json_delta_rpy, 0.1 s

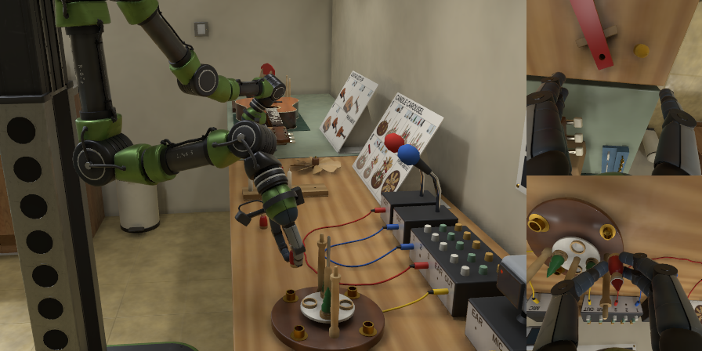R 469 -412 105, 25 7 -96, -24 97 1, 12, tips 0 -15 144, 12 15 146, -12 13 146. L 442 593 51, 0 0 -100, -100 0 0, 126, tips 0 75 145, 12 -74 147, -12 -74 147. Base. Camera 355 -1336 576, 6 95 -31, 100 -7 -2

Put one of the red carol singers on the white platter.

{"right": {"position": {"x": 3.9, "y": -13.1, "z": -6.5}, "rotation": {"roll": -0.1, "pitch": 0.1, "yaw": -1.7}, "grip": 0.00}}
